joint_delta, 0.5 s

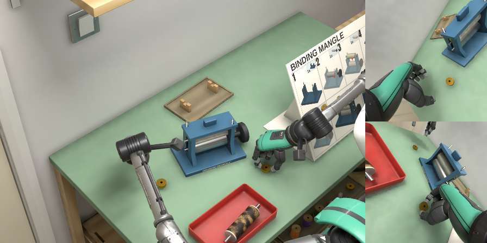R joints 106 37 -94 128 -126 73 -108, 446 13 835, 0 0 -100, 90 43 0, 12, tips 15 28 124, 15 65 125, 6 44 70, -10 40 62, -21 40 56. L joints 104 64 -80 85 98 -63 -15, 631 310 903, 0 0 -100, -82 57 0, 56, tips 15 -11 124, 21 -82 126, 4 -82 125, -13 -83 121, -28 -85 109. Torso joints 142. Base. Camera -108 850 1967, 52 -49 -70, -68 -74 1

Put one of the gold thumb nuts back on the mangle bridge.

R527497528499548520482488t500505499i501494499m500501497r500501497l500501498 L500500500500500500500499t500500500i500500500m500500500r500500500l500500500 B500500500
